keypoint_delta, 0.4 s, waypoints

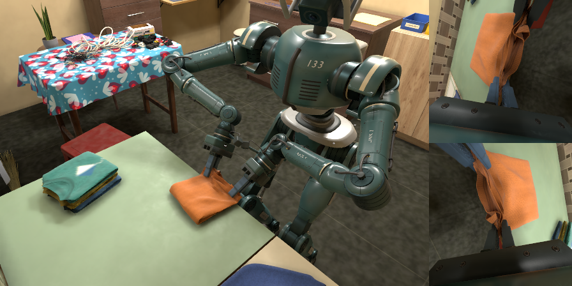R -22 720 768, -36 73 -58, -61 -65 -44, 8. L 57 719 678, -70 61 -38, 40 77 50, 8. Base. Camera 738, 0 61 79, 100 1 0

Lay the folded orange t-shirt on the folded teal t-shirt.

R431346441544527535545544533 L426330429559552559551575557 B500500500
